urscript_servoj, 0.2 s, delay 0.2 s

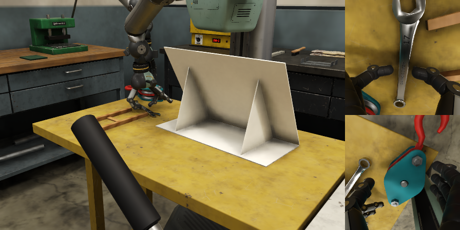R joints 95 39 -119 140 -69 -17 -41, 308 -178 940, 0 0 -100, -67 -74 0, 99, tips 0 -59 145, 23 58 147, 0 58 147, -23 58 147. L joints 86 4 -116 101 -64 -4 8, 376 -23 869, -9 0 -100, 100 4 -9, 28, tips 0 24 129, 23 -102 129, 0 -22 131, -23 -102 129. Torso joints 826. Base. Camera 864 1139 1263, -44 -84 -32, -89 46 0
servoj([1.6617, 0.6881, -2.0853, 2.4462, -1.2119, -0.2980, -0.7185]) # right
rq_move(54) # right
set_thumb([0.000, -0.059, 0.145]) # right
set_index([0.023, 0.058, 0.147]) # right
set_middle([0.000, 0.058, 0.147]) # right
set_ring([-0.023, 0.058, 0.147]) # right
servoj([1.5031, 0.0705, -2.0301, 1.7601, -1.1115, -0.0675, 0.1404]) # left
rq_move(199) # left
set_thumb([0.000, 0.024, 0.129]) # left
set_index([0.023, -0.102, 0.129]) # left
set_middle([0.000, -0.022, 0.131]) # left
set_ring([-0.023, -0.102, 0.129]) # left
set_torso([0.826])
set_base([0.000, 0.000, 0.0000])

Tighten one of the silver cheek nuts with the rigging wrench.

rq_move(53) # right
set_thumb([0.000, -0.060, 0.145]) # right
servoj([1.4929, 0.0673, -2.0387, 1.7523, -1.1050, -0.0744, 0.1274]) # left
rq_move(207) # left
set_thumb([0.000, 0.024, 0.130]) # left
set_index([0.023, -0.102, 0.128]) # left
set_middle([0.000, -0.020, 0.131]) # left
set_ring([-0.023, -0.102, 0.128]) # left
set_base([0.000, 0.000, 0.0001])
